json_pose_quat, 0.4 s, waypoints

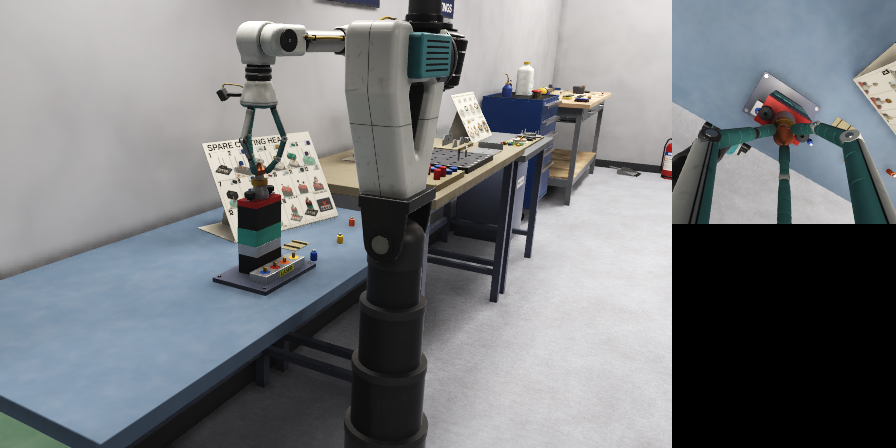R 436 -191 263, 0 0 -100, 4 -100 0, 23, tips 0 -19 198, 15 8 199, -15 9 199. Base. Camera -382 926 548, 46 -84 -29, -87 -49 3
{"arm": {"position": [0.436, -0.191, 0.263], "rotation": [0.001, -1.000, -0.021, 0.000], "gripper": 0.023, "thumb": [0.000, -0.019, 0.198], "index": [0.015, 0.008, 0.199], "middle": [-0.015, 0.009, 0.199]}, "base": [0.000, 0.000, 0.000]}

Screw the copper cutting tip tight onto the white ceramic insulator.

{"arm": {"rotation": [-0.002, -0.943, -0.332, 0.000], "gripper": 0.029, "thumb": [0.000, -0.022, 0.198], "index": [0.019, 0.010, 0.200], "middle": [-0.018, 0.011, 0.199]}}
